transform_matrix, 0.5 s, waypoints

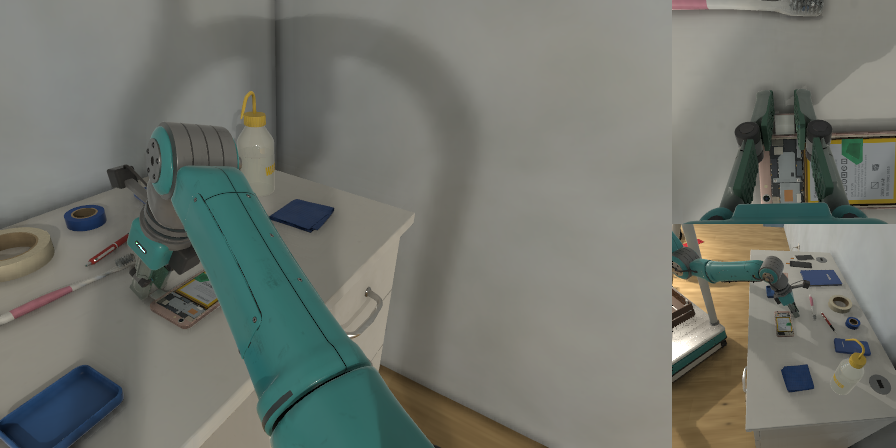R 986 293 21, 35 35 -87, 71 -71 0, 17. Camera 491 175 382, 84 -23 -49, -24 -97 6
matrix: 0.615 0.707 0.349 0.986 0.613 -0.707 0.352 0.293 0.496 -0.003 -0.868 0.021; gripper: 0.017

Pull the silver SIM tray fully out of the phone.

matrix: 0.614 0.707 0.350 0.989 0.613 -0.707 0.354 0.297 0.498 -0.002 -0.867 0.020; gripper: 0.013
